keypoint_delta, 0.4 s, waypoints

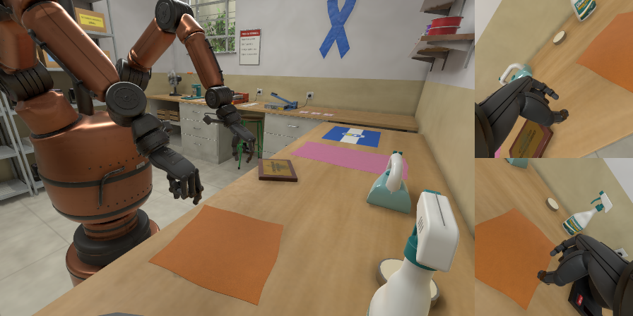R -103 252 419, 3 100 8, 90 1 -44, 23, tips 13 14 104, 13 62 105, 5 37 61, -8 34 55. L 23 267 692, -4 100 -8, -90 0 45, 15, tips 13 -20 104, 14 -58 104, 5 -37 61, -9 -34 54. Camera 1246, 1 36 93, 100 -2 0

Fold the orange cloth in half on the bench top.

R528577452498499512509499515t500498500i500504500m500500500r500500501 L488562374485498490508498486t499507501i499491501m500500501r500500502
